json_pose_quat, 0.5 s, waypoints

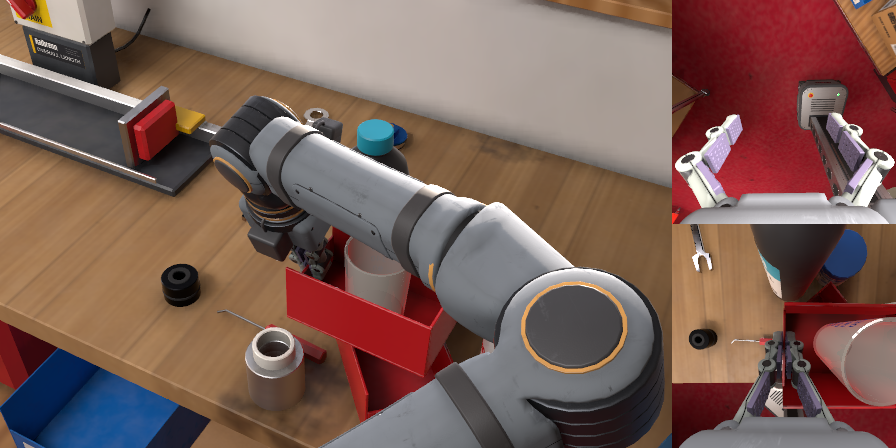R 450 -428 137, 26 -27 -93, -73 -69 -1, 2. L 402 336 136, 0 0 -100, 0 -100 0, 106. Camera -162 -263 765, 71 -22 -67, -30 -95 0
{"right": {"position": [0.450, -0.428, 0.137], "rotation": [0.071, 0.901, -0.389, 0.177], "gripper": 0.002}, "left": {"position": [0.402, 0.336, 0.136], "rotation": [0.000, 1.000, 0.000, -0.001], "gripper": 0.106}}

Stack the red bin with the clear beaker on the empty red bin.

{"right": {"position": [0.454, -0.449, 0.111], "rotation": [0.082, 0.884, -0.427, 0.172], "gripper": 0.000}}
